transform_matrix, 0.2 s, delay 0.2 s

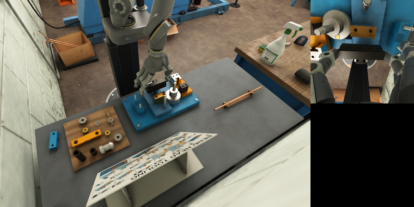R 480 -14 147, 0 0 -100, 0 -100 0, 103, tips 0 -67 176, 30 95 177, 0 60 179, -30 95 176. Base. Camera 967 -287 729, -51 29 -81, 47 88 2
matrix: 1.000 0.001 0.001 0.480 0.001 -1.000 -0.001 -0.014 0.001 0.001 -1.000 0.147; gripper: 0.103; thumb: 0.000 -0.067 0.176; index: 0.030 0.095 0.177; middle: 0.000 0.060 0.179; ring: -0.030 0.095 0.176
base: 0.000 0.000 0.000

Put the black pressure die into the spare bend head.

matrix: 1.000 0.001 -0.006 0.480 0.001 -1.000 -0.007 -0.013 -0.006 0.007 -1.000 0.146; gripper: 0.088; thumb: 0.000 -0.036 0.175; index: 0.030 0.094 0.177; middle: 0.000 0.015 0.171; ring: -0.030 0.094 0.177
